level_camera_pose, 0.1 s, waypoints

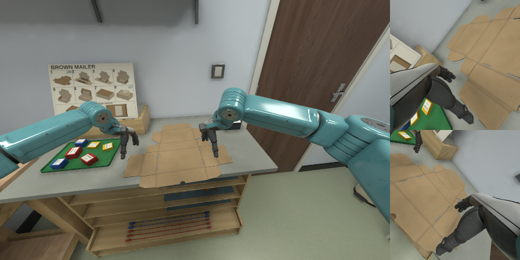R 59 342 395, 4 99 -10, -30 11 95, 96, tips 15 -10 124, 21 104 125, 4 104 125. L -292 399 437, -2 99 -17, -9 -17 -98, 95, tips 15 8 124, 21 -102 125, 4 -102 125. Base. Head -7 34. Camera 1351, 0 56 83, 100 0 0
R515586349504599490470511595096t500500500i500500500m500500500 L427600359498599483491483402095t500500500i500500500m500500500 B500500500 E500500

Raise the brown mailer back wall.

R529596370506599486462516591096t500501501i500499501m500499500 L427600359499598483491483402095i500501500 E503500
